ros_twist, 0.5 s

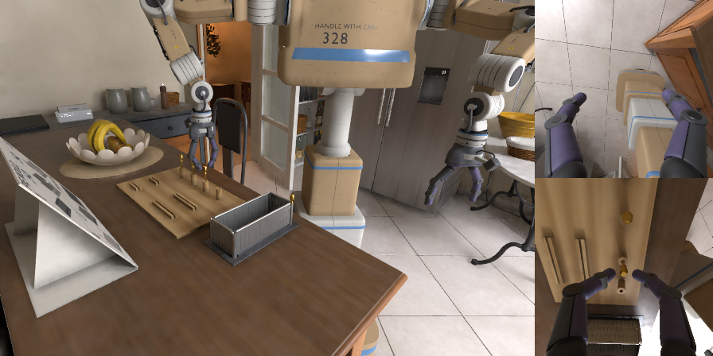R 122 -460 109, 0 0 -100, -68 73 0, 24, tips 0 -20 146, 0 20 146. L 398 203 131, 0 0 -100, 13 -99 0, 113, tips 0 65 146, 0 -65 147. Base. Camera 1036 -315 481, -91 6 -42, 6 100 3

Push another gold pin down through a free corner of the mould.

right_twist: {linear: {x: 0.000, y: 0.000, z: -0.016}, angular: {x: 0.00, y: 0.00, z: 0.00}}
right_gripper: {position: 0.000}
right_thumb: {thumb_x: 0.000, thumb_y: 0.018, thumb_z: 0.000}
right_index: {index_x: 0.000, index_y: -0.018, index_z: 0.000}
left_twist: {linear: {x: 0.000, y: 0.000, z: 0.000}, angular: {x: 0.00, y: 0.00, z: 0.00}}
left_gripper: {position: 0.113}
left_thumb: {thumb_x: 0.000, thumb_y: 0.000, thumb_z: 0.000}
left_index: {index_x: 0.000, index_y: 0.000, index_z: 0.000}
cmd_vel: {linear: {x: 0.000, y: 0.000}, angular: {z: 0.000}}
